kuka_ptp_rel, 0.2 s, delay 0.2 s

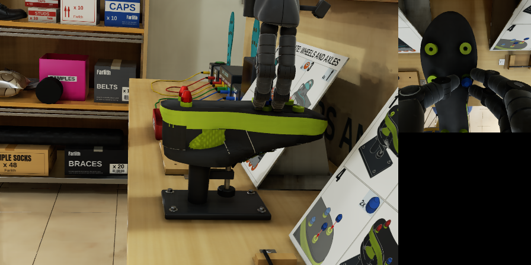R joints 159 17 -146 104 -51 56 -103, 698 -167 210, 0 0 -100, -8 -100 0, 15, tips 0 -20 176, 15 19 179, -15 18 178. Torso joints 326. Base. Camera 473 -968 359, 14 96 -26, 99 -13 7

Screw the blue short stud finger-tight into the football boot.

PTP_REL {A1 -1.33, A2 1.38, A3 2.61, A4 -0.38, A5 -3.69, A6 -1.02, A7 -9.85}
GRIP(15.0)
